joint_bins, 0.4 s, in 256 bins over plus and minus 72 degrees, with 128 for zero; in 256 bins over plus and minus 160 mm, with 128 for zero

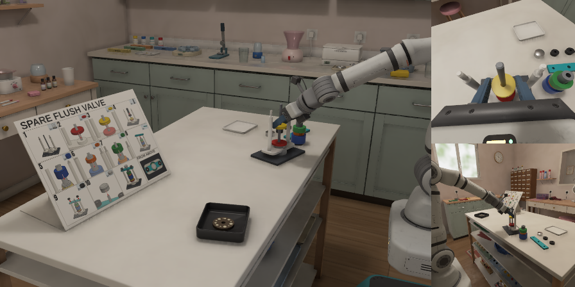R joints -9 -2 120 -54 29 -107, 575 -10 125, 68 -29 -67, -39 -92 0, 49. Torso joints 245. Base. Camera 261 1426 597, 34 -87 -35, -93 -36 0

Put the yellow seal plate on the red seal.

128 129 130 124 126 132 90 128 128 128 128
